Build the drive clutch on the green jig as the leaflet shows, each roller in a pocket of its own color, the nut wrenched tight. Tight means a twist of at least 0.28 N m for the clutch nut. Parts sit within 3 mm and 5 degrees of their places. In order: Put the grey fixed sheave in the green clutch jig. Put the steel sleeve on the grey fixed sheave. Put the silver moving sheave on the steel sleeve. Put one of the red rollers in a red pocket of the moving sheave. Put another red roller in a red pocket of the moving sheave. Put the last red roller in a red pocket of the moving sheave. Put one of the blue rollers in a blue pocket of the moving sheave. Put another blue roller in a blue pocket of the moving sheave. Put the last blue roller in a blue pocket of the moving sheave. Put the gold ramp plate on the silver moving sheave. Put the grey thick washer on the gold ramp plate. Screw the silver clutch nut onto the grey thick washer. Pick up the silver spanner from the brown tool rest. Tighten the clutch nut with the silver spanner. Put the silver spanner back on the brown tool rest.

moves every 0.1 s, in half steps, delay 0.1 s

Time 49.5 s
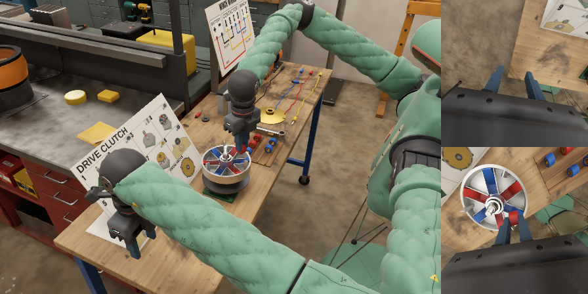C538 R514661457499600500576500565017e574590569 L457654363501600500542500591046e565616300

R484534477499514502500
R498528495
hold
hold
hold
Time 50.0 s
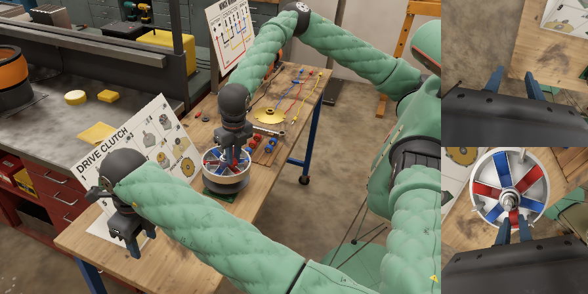C538 R508667450499600500582501557017e569592561 L457653364501600500542500591046e565616300

R503502499
R502508501500502500500
R502516501
R502520501
R504520502
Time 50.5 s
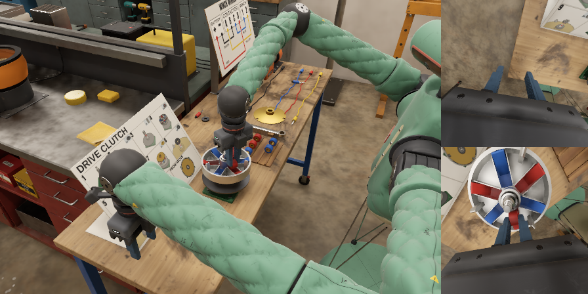C538 R508669450499600500583501556017e569593561 L457654363501600500542499591046e565616300

R504518502
R502510501
hold
R502498501
hold
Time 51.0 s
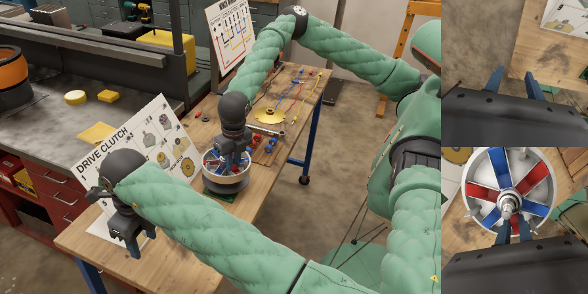C538 R508673450499600500583501556017e568595561 L457654363501600500542499591046e565616300

R504498502500500500514
R504498502500500500509
hold
hold
hold
hold
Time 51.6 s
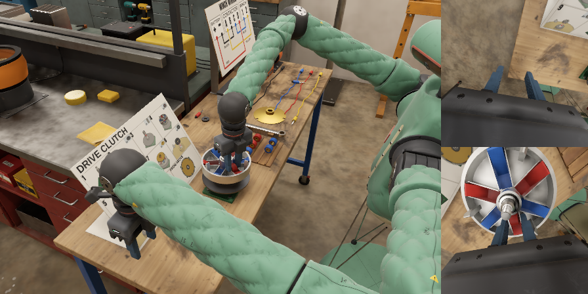C538 R508673450499600500583501556026e568595561 L457654363501600500542499591046e565616300

R503492499
R502474501
R504450502500498500500e503484488
R504422506500494500500
R507406512500490500508
R519424540500484500500
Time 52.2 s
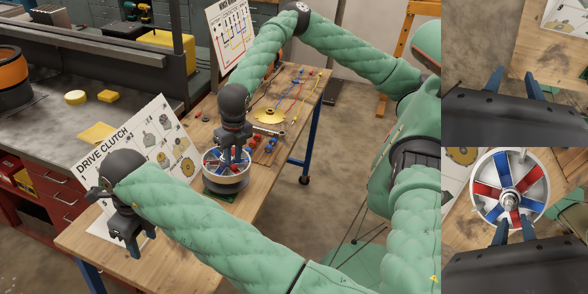C538 R508664450499600500582501558026e570591561 L457654363501600500542499591046e565616299

R529458569500478500500
R534494592500476500500e526512575
R536520597500478500500
R535536592500480500500
R534544587500480500500
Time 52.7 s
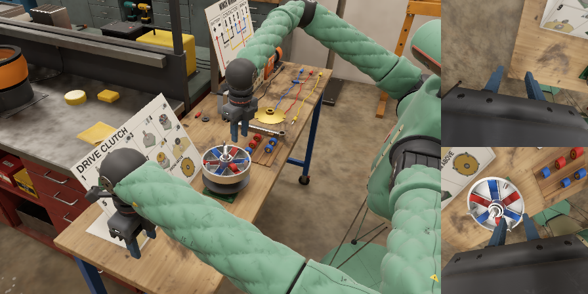C538 R514656468499600499570501572034e578589578 L457654364501600500542500591046e565616300

R533548584501480498500e522540570
R534552585501480498500e525538568
R534552585500480500500
R534554587500480500500
R532552586500480500500
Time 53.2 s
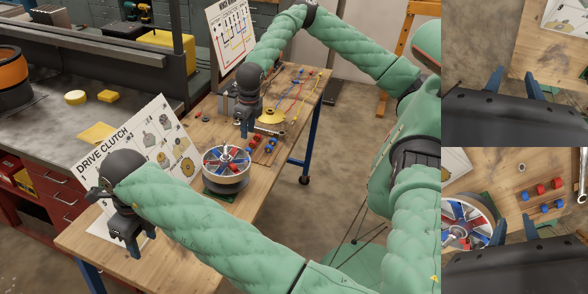C538 R522670490499600499556501583034e587598599 L457654363501600500542499591046e565617299

R530550581502482501500e530540557
R524540565502484501500e526530543
R520530547501488498500e518526531
R513514524
R505502509
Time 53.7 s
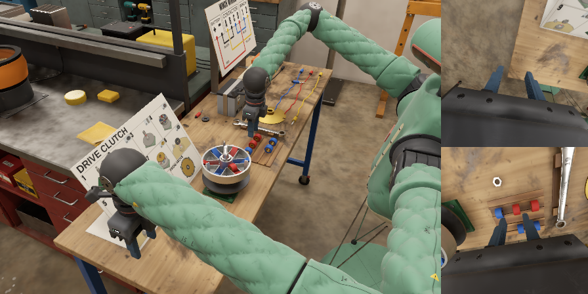C538 R529682508499600499543501590034e596607614 L457654363501600500542499591046e565617299

hold
hold
R502512501
R500528500499502502500
R501542498
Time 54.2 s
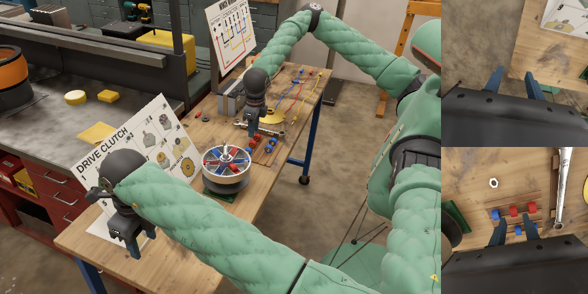C538 R529683509500600499542501591034e597608615 L457654363501600500542499591046e565617299

R501542498
R501536498
R502526501
R504514502
Re491502491
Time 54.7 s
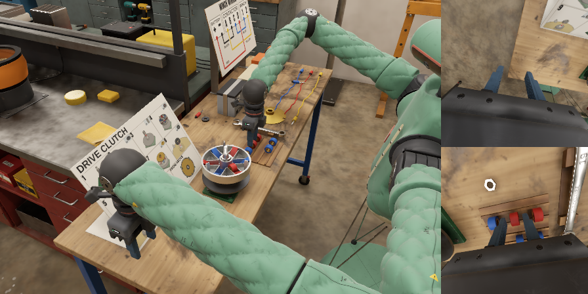C538 R528694509499600499543501590034e594614615 L457654363501600500542499591046e565617299

hold
R503496499500502500466
hold
R502496501500500500500
hold
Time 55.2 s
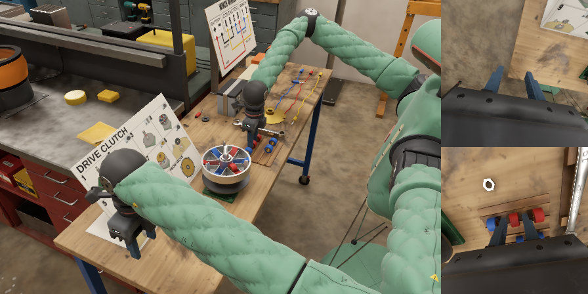C538 R529694508499600499544501590022e594613615 L457654363501600500542499591046e565617299

hold
hold
R502474501500498500500
R499450497500496500500
R490426484500492500500
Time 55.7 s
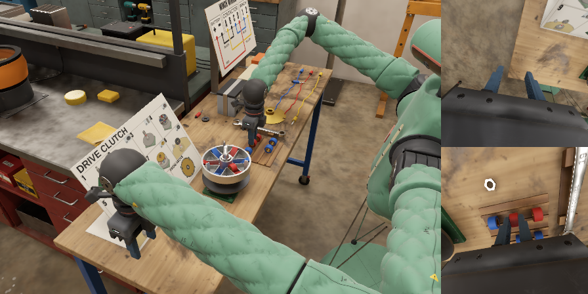C538 R528691509499600499543501590017e594612615 L457654363501600500542499591046e565617299

R481416466500486500500e476468462
R465418448502484501500e461468443
R456428435500484500500e449474431
R454434429500486500500
R456432430499486502500
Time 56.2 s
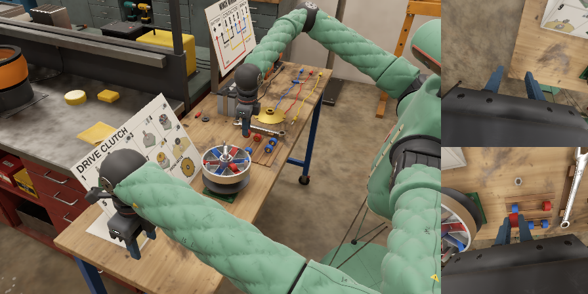C538 R520672496500600499531501595017e589604605 L457654363501600500542499591046e565617299

R459434434499486502500
R456432435499486502500
R455434432499484502500e456482417
R453434427500484500500
R453436427500484500500
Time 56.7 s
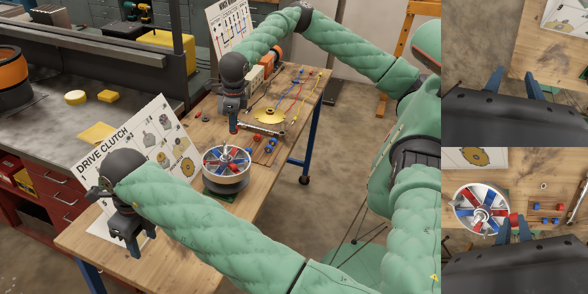C538 R508655478500600499518501598017e579598587 L457654363501600500542500591046e565616299

R451446426499484502500
R452484433501480503500
R457524437499476502500e451530421
R468564456499478502500
R482582473499484502500
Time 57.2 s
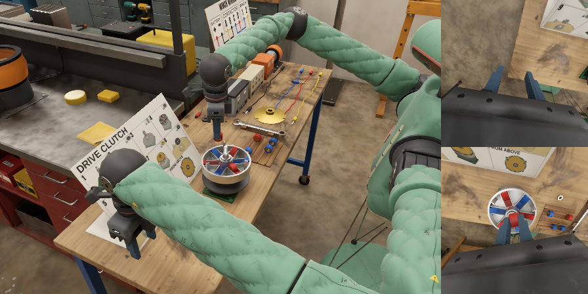C538 R495652460500600499500501600017e569598566 L457654363501600500542499591046e565616300

R493576488499488502500
R499558493500492500500
R501526498500496500500
R503508499
hold
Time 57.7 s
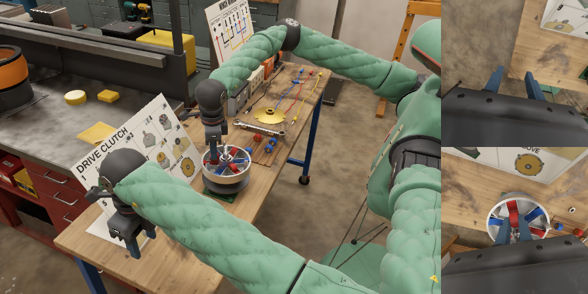C538 R493667457500600499492501600017e564607563 L457654363501600500542500591046e565616299

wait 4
R504496502
hold
hold
hold
R504502500
R504508500
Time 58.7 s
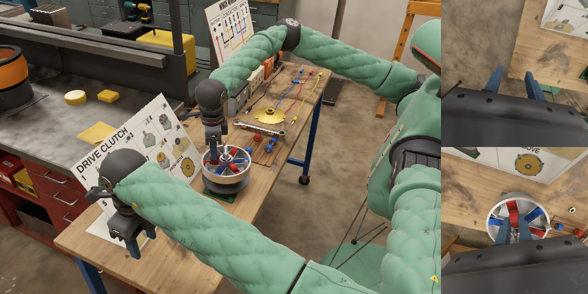C538 R493667457500600499493501600017e564607564 L457654363501600500542499591046e565616299

R504516500
R504518502
R504520502
R504518502
R504510502500498500500
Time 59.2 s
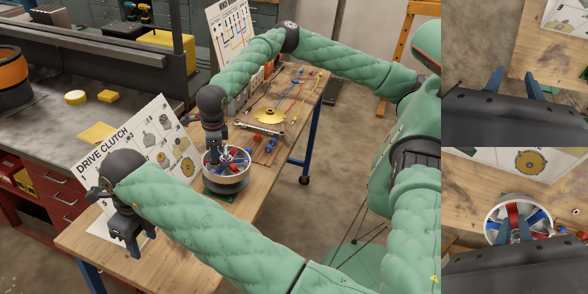C538 R493672457500600499493501600017e563609564 L457654363501600500542499591046e565616299

R504502502
hold
hold
R504496502500500500514
R504496502500500500509
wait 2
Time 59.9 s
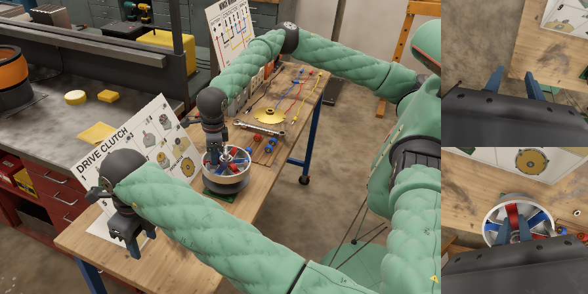C538 R494673457500600499492501600018e563610564 L457654363501600500542499591046e565616299

hold
hold
R503486499
R500462500e498486481
R502436501499502502500
R505414504501508503500
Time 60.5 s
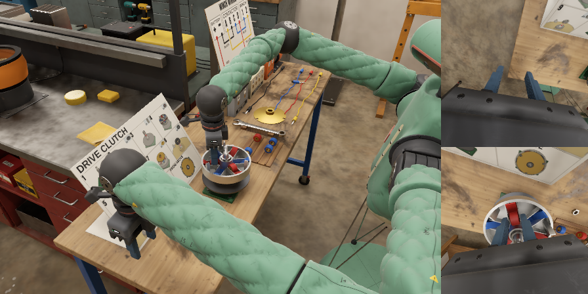C538 R493670457500600499492501600026e563608564 L457654363501600500542499591046e565616299

R517418524500514500508
R536440550500518500500
R551474573500520500500e532484562
R559500586500520500500e537494575
R560518587500518500500e536506577
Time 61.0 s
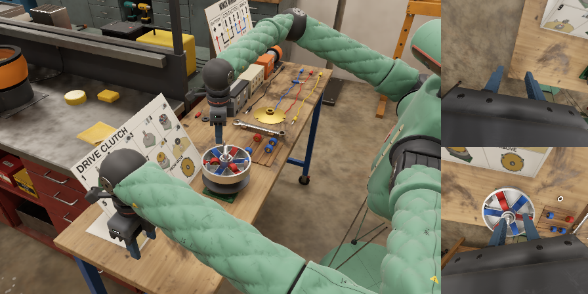C538 R499655466499600499504501600034e570599572 L457654363501600500542499591046e565616300

R562530583500516500500e537514575
R559534580501516498500e538516574
R556540582501518498500e539520572
R553542583501518498500e540522570
R554546581498518499500e542526569
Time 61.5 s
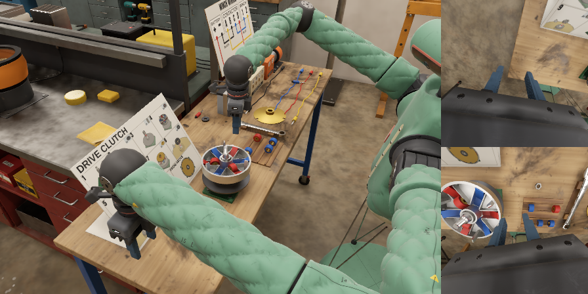C538 R514663488499600499520501598034e583600595 L457654363501600500542499591046e565617299

R556546578500518500500e544526565
R558548579500518500500e545526564
R555544575500516500500e547526560
R549540573501516498500e547526556
R544536565501514498500e541526549
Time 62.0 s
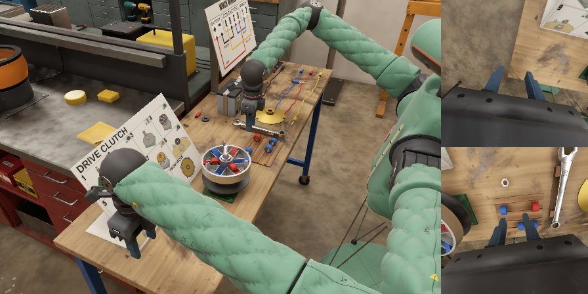C538 R527675508498600499535501594034e597605614 L457653363501600500542499591046e565617299

R534528554500512500500e533520538
R523516535500508500500
hold
R503498504
hold
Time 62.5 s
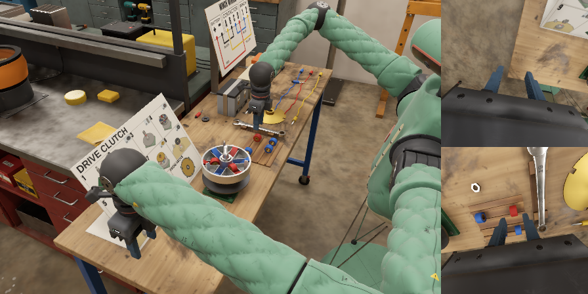C538 R534682520499600499543501590034e606608623 L457654363501600500542499591046e565617299

hold
R502514501
R500530500
R498542499
R498540499500502500500
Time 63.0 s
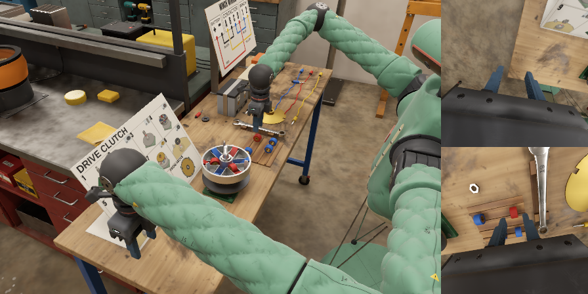C538 R534685520499600500543501590034e605610623 L457654363501600500542500591046e565617299

R500536500
R504526502
R504514500
hold
R502498501
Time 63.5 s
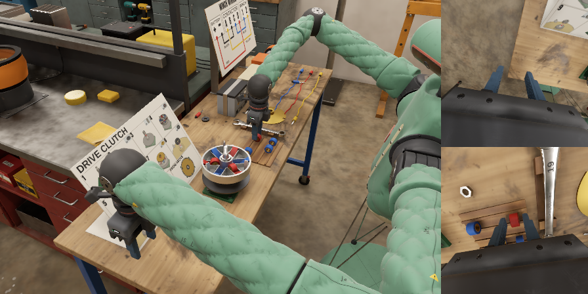C538 R534694519499600500544501590034e603615623 L457654363501600500542499591046e565617299

R504498502499500502466
Re494500495
R502498501500500500500
hold
hold
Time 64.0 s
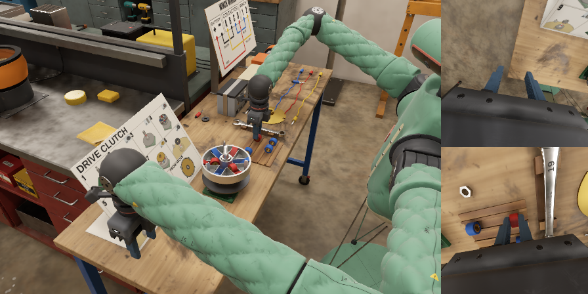C538 R534694520499600499544501590017e603614623 L457654363501600500542500591046e565617299

hold
hold
R502480501500506500500
R499462497500514500500
R495452487500526500500
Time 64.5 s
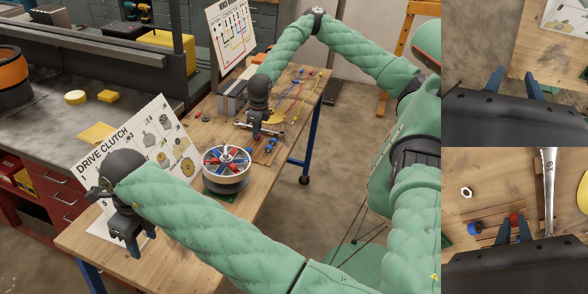C538 R533692519499600499546501589017e603614623 L457654363501600500542499591046e565617299

R491452473500534500500
R484454464500538500500e472468462
R481458456500540500500e466466455
R478458454499540502500e463468451
R477460451499540502500
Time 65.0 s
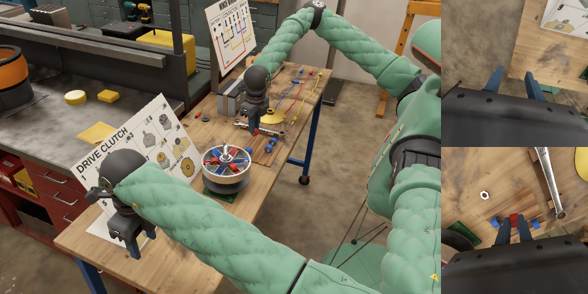C538 R529681511499600500572500570017e600605616 L457654363501600500542499591046e565617299

R478460454499540502500
R481464456500538500500
R481462456500538500500
R481460456500538500500e471470449
R480460455499540502500e473468445
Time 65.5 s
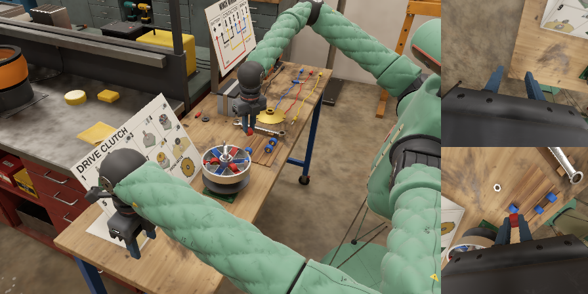C538 R523672499499600500592501540017e593597605 L457654363501600500542500591046e565616299

R480462453499540502500e471472444
R479466452499540502500e470476443
R478472454500538500500e469480441
R477480451500538500500e467484440
R475486450499540502500e466488437
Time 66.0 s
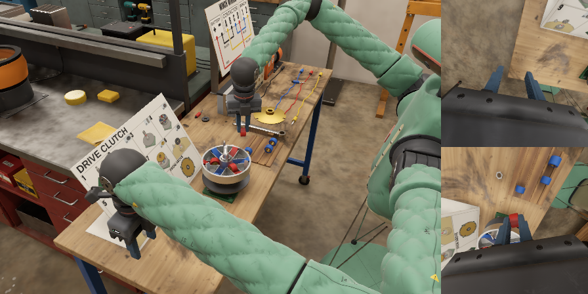C538 R516664486499600501600501506017e588588592 L457654363501600500542500591046e565616299

R476494449499540502500e466490437
R478502449499538502500e466496437
R477508451500538500500e464500436
R480514455500538500500e465502439
R483514461499532502500e470504448
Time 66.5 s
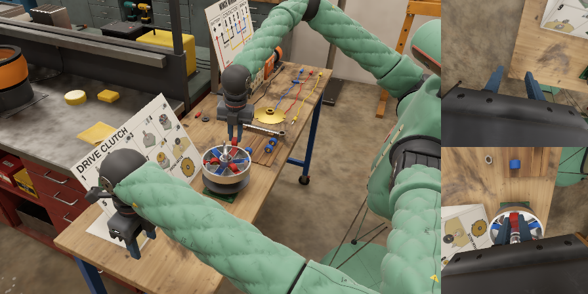C538 R509665473500600501596501470017e582584577 L457654363501600500542500591046e565616299

R486510469499522502500e474508457
R494504486499512502500
hold
hold
hold
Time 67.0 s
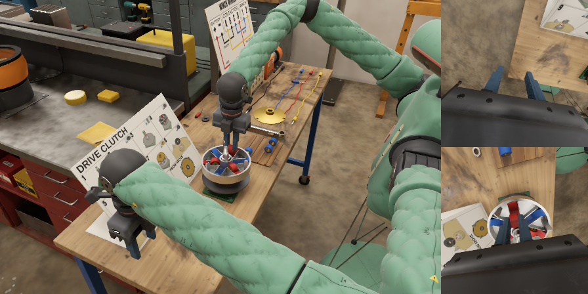C538 R507667468499600501590502457017e579583570 L457654363501600500542499591046e565616300

R501502498
R500508496
R502514496
R503518499
R504522500
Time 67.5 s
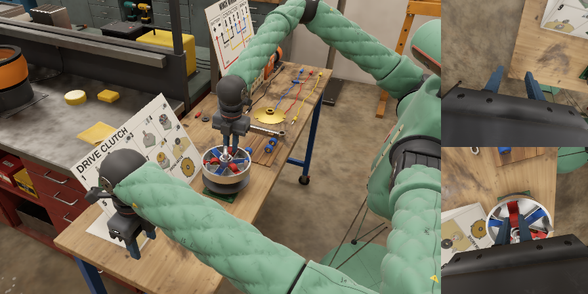C538 R506669467499600501590502457017e578584569 L457654363501600500542499591046e565616299

R504520500
R504510500
hold
hold
R504498502500500500514
R504498502500500500509
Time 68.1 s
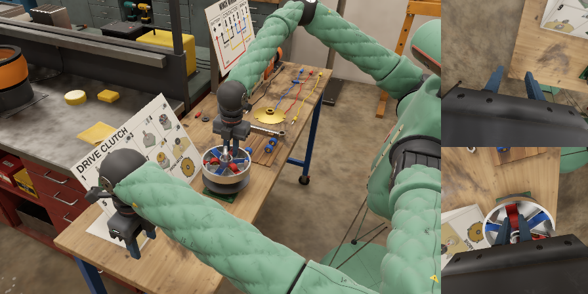C538 R507673467499600501590502457017e576585569 L457654363501600500542499591046e565616299

hold
hold
hold
hold
R502492501
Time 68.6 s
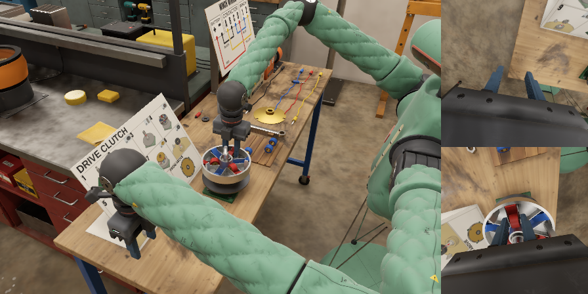C538 R507673467499600501590501457026e576586570 L457654363501600500542499591046e565616299

R502472501
R502448501
R502424501500498500500e505482489
R502418501500492500500e506482487
R503426504500480500500e502492492
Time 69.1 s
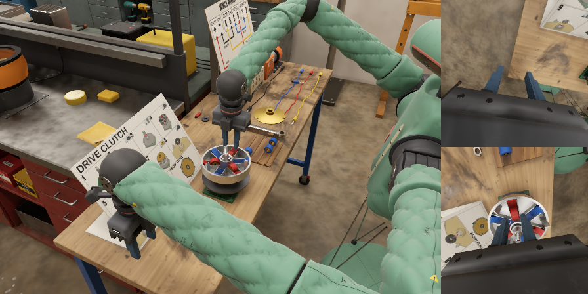C538 R506662467499600501591501458026e578582570 L457654363501600500542499591046e565616299

R506452505500468500500e494508499
R507478512500464500500e490520506
R511494519500464500508e489526513
R515510525500462500500e490530522
R520518527500462500500e491532527
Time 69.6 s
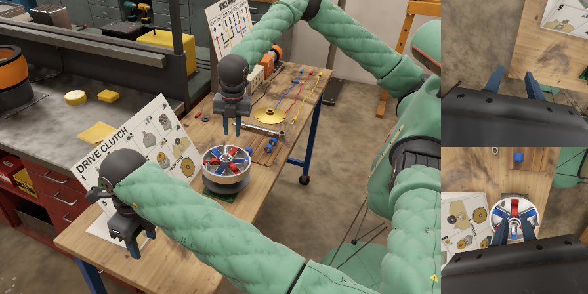C538 R508654470499600501599501486026e581582573 L457654363501600500542499591046e565616300

R521524530500464500500e491536527
R521526530500464500500e491538527
R521526530500462500500e493536528
R520526527500462500500
R519528529500464500500
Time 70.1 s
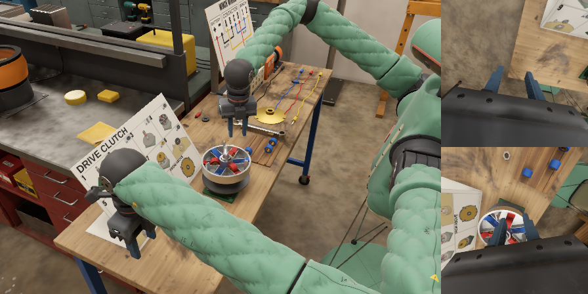C538 R512661477499600500598501520034e581588582 L457654363501600500542499591046e565616299

R518526531500464500500
R519526529501464498500
R520526532500462500500
R519526529500462500500
R518526531500462500500e500532522
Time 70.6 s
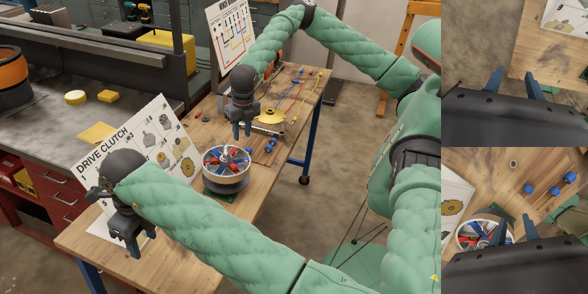C538 R517669485499600500586501551034e583596592 L457654363501600500542499591046e565616299

R519526529500464500500
R518526531500464500500
R518526531500464500500
R519524529500464500500
R520524527500464500500
